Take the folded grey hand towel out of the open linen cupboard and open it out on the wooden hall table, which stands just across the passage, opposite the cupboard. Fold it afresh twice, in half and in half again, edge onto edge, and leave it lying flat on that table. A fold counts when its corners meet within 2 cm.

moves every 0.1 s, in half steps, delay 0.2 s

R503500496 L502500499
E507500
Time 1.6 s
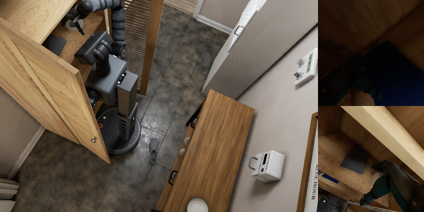C567 R423771465500600500408500539096t515488623i521606624m504606625r487607622l472604602e481756503 L368895432500600500592500461096t515512623i521394624m504394625r487393622l472396602e433870377

E526501
L501498497 E554503
E584504
E612506
E634507
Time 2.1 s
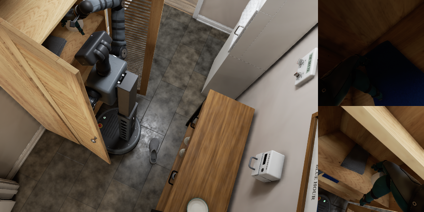C567 R423771465500600500408500539096t515488623i521606624m504606625r487607622l472604602e481756503 L368895432500600500592500462096t515512623i521394624m504394625r487393622l472396602e433870377

E651508
E659508
E659508
E650507
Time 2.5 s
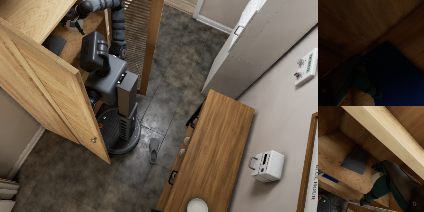C567 R423771465500600500408500539096t515488623i521606624m504606625r487607622l472604602e481756503 L368895432500600500592500462096t515512623i521394624m504394625r487393622l472396602e433870377

E635506
R501498498 E612505
E584504
E551503
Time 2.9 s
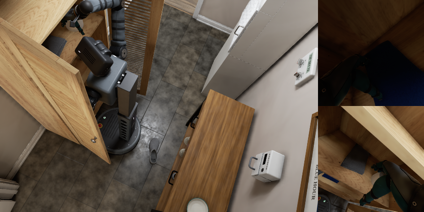C567 R423771465500600500408500539096t515488623i521606624m504606625r487607622l472604602e481756503 L368895432500600500592500462096t515512623i521394624m504394625r487393622l472396602e433870377

hold
hold
hold
hold
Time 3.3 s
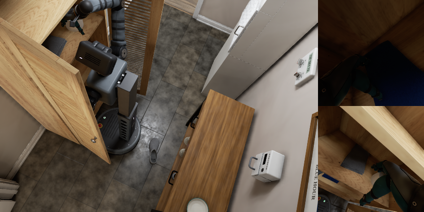C567 R423771465500600500408500539096t515488623i521606624m504606625r487607622l472604602e481756503 L368895432500600500592500462096t515512623i521394624m504394625r487393622l472396602e433870377

hold
hold
E499500
E486500
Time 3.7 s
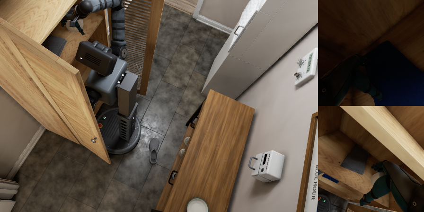C567 R423771465500600500408500539096t515488623i521606624m504606625r487607622l472604602e481756503 L368895432500600500592500461096t515512623i521394624m504394625r487393622l472396602e433870377

E459500
E426500
E398500
E385500
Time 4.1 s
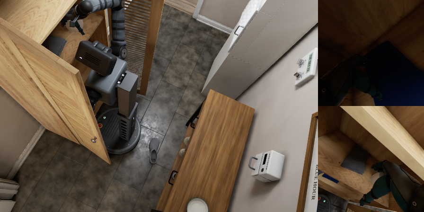C567 R423771465500600500408500539096t515488623i521606624m504606625r487607622l472604602e481756503 L368895432500600500592500462096t515512623i521394624m504394625r487393622l472396602e433870377

E389500
E410500
E444500
hold
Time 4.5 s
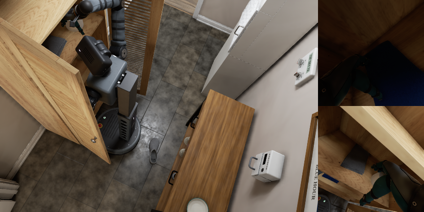C567 R423771465500600500408500539096t515488623i521606624m504606625r487607622l472604602e481756503 L368895432500600500592500461096t515512623i521394624m504394625r487393622l472396602e433870377

hold
hold
hold
hold
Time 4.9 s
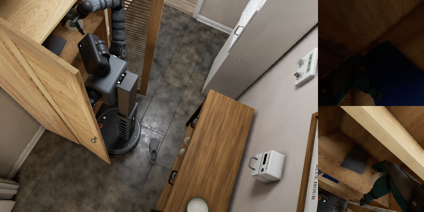C567 R423771465500600500408500539096t515488623i521606624m504606625r487607622l472604602e481756503 L368895432500600500592500461096t515512623i521394624m504394625r487393622l472396602e433870377

hold
hold
L504500502503500499500
L511504509509504499500
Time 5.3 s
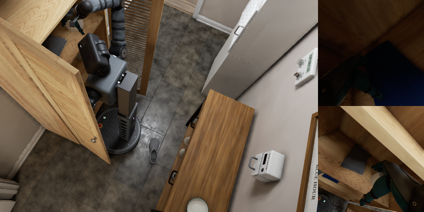C567 R423771465500600500408500539096t515488623i521606624m504606625r487607622l472604602e481756503 L368895432500600500592500461096t515512623i521394624m504394625r487393622l472396602e433870377

L521506517518506499500
L531508524525508497500
L542506533535510495500e532506476
L552498537544510493500e539506469
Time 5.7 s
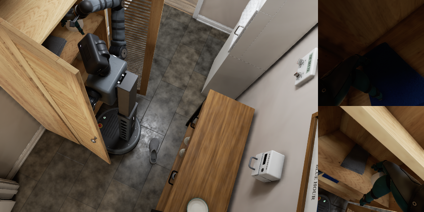C567 R423771465500600500408500539096t515488623i521606624m504606625r487607622l472604602e481756503 L372896436502599512591503458096t515512623i521394624m504394625r487393622l472396602e438871375

L560488538551508491500e552504465
L566476534558504490500e559502462
L566462528565498486500e565498460
L563446516570492484500e568492457
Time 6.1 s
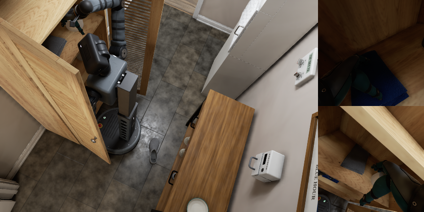C567 R423771465500600500408500539096t515488623i521606624m504606625r487607622l472604602e481756503 L383894445509590542589513455096t515512623i521394624m504394625r487393622l472396602e449872367

L554430501572484483500e570484453
L541422480572478478500e570478453
L527420461571470476500e569472455
L513426443565464473500e566468456
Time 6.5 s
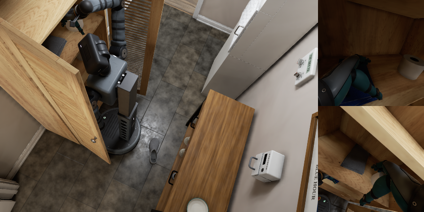C567 R423771465500600500408500539096t515488623i521606624m504606625r487607622l472604602e481755503 L397877448511549587595520476096t515512623i521394624m504394625r487393622l472396602e465869358

L503434430562460472500e561464458
L494446417556458469500e554460460
L490462411549458471500e548458464
L488476410540458471500e541460470
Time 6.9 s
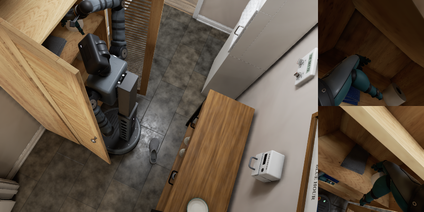C567 R423771465500600500408500539096t515488623i521606624m504606625r487607622l472604602e481756503 L397861433488504599599501512096t515512623i521394624m504394625r487393622l472396602e479861348

L488488415533460473500e535462474
L492494425527466477500e526466479
L497500440521472481500e520472483
L500504454515478485500e515480489
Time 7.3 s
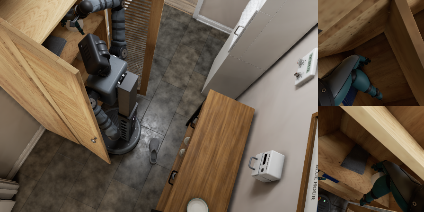C567 R423771465500600500408500539096t515488623i521606624m504606625r487607622l472604602e481756503 L393857416461486591591478536096t515512623i521394624m504394625r487393622l472396602e487852342

L499502471508488490500e509488493
L499500487503494497500e503496497
L502500496
L502500501500500500500
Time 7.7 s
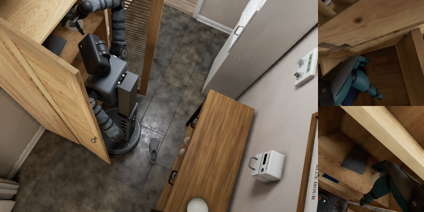C567 R423771465500600500408500539096t515488623i521606624m504606625r487607622l472604602e481756503 L392857407447483583582465545096t515512623i521394624m504394625r487393622l472396602e489849340

L502500501
hold
hold
hold
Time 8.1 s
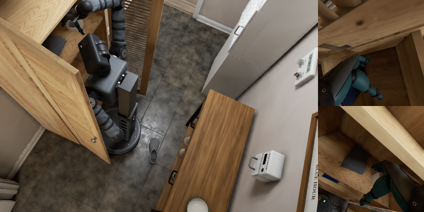C567 R423771465500600500408500539096t515488623i521606624m504606625r487607622l472604602e481756503 L392857407447482583582465545096t515512623i521394624m504394625r487393622l472396602e490849340

L503500499
hold
hold
R503506499498500499500 L505506498498502499500m500501500r500501500
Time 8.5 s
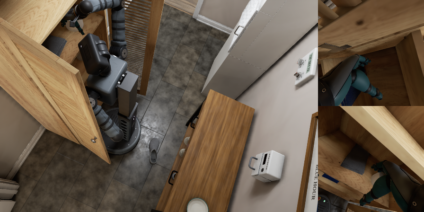C567 R423771465500600500408500539096t515488623i521606624m504606625r487607622l472604602e481756503 L392857407447483583582465545096t515512623i521394624m504394625r487393622l472396602e490849340

R509530499489502491500t500505501i500495501m500495500r500495500l500497502 L518536499488504493500t500496501i500505501m500505500r500505500l500503502
R513556499478504480500 L530570502475508487500
R517568496474504474500i500495501m500495500r500495500l500497502 L539584499469512485500i500505501m500505500r500505500l500503502
R520572489475504472500t500503501m500499500r500496500l500497502 L542588494470512483500t500495501m500501500r500504500l500503502
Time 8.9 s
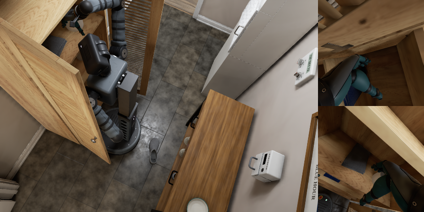C567 R424776465505600494408507539096t515490624i521603625m504604625r488604622l472603603e480759506 L395863407448490585582465546096t515510624i521397625m504397625r488396622l472397603e491847339

R525576478477506471500t500510502i500495501m500498500e499524519 L544588488472512484500t500485502i500507501m500503500
R526578470480510470500t500502500i500498500m500498500 L548586483472514484500t500496501i500501500m500501500
R526574459482512471500t500505501i500498501 L552584480472516484500t500489501i500506501m500504500e494484474
R524568454483514473500t500512501i500494501m500496500 L552584479474514485500t500506499i500498499m500501500e482488464
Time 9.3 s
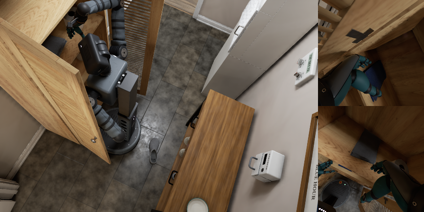C567 R429792461525593475414534539087t515498625i521598626m504601625r488599622l472599605e479765511 L404883406457516589582465546084t515500625i521403626m504400625r488401622l472401605e493843338

R518558453482518475500t500497499i500501499m500499500 L553582477473516487500e484490471
R512546457480520476500i500502499 L555578478472520488500e478490469
R506534459481522479500 L556574476472522488500i500498500e477492471
R503526462480524481500 L558570477472522488500e483494478
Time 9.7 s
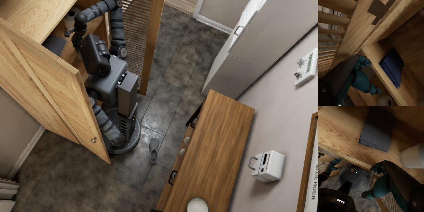C567 R434807449540580456431558543083t515499625i521597626m504598625r488599622l472599605e475766511 L418905401473541587584466542087t515504625i521402625m504402625r488401622l472401605e489841330

R500518465480524481500t500499500 L560566475473522491500e474496474
R496512468479526483500 L559564473475524492500e471498475
R492508468479526483500 L557560472475526492500e481498483
R491506470479526483500 L560558471475526492500
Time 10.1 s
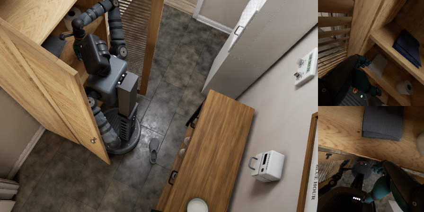C567 R434811441541566436449574544089t515495624i521599625m504598625r488599622l472599605e471768511 L431920395491559580588467533088t515504625i521401625m504402625r488401622l472401605e484840325

R491504470481524483500 L561554469475526492500
R491502470481524483500 L561552469475526492500
R490498472479526483500 L562550465477526493500
R490496472479526483500 L563548464478526491500
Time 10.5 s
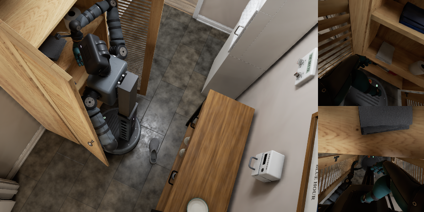C567 R432812434536551422466585540088t515495624i521599625m504598625r488599622l472599605e468769512 L443932389508572569592467523088t515504625i521401626m504402625r488401622l472401605e481840323

R487494473479526483500 L561544463478528491500
R487494473479524483500 L560540460479528493500
R487492475479524483500e496504500 L562538457479528493500
R489490476480524481500 L562536457479528493500
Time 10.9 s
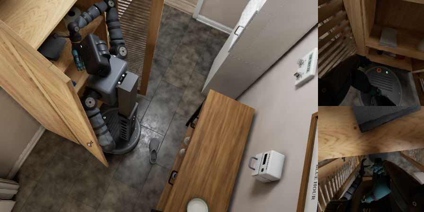C567 R428810428525533409485594531088t515495624i521599625m504598625r488599622l472599605e466772513 L457942380526581553593464510088t515504625i521401626m504402625r488401622l472401605e478841322

R489488474480524481500 L562532457480530491500
R487488475480524481500 L561528454480530491500
R483486478481524479500 L556528450479530493500
R475486477481524479500 L552526448482530492500
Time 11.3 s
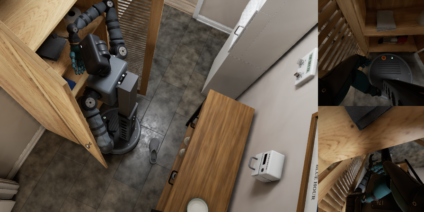C567 R426807421511516402503599516088t515495624i521599625m504598625r488599622l472599605e465773513 L472950370540586533591459495088t515504625i521401626m504402625r488401622l472401605e475842321

R470486479481522479500 L545522450482532492500
R494508508507492505500 L471492516506490502500
hold
L465490520507488503500
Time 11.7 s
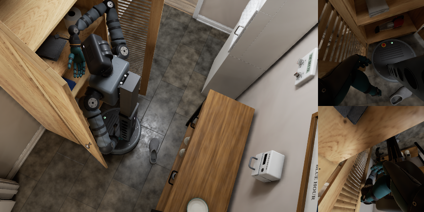C567 R424804419501506400514599506088t515495624i521599626m504598625r488599622l472599605e463774513 L482954362546587518588455486088t515504625i521401626m504402625r488401622l472401605e474842321

hold
hold
L493502497
L493502495499502502500
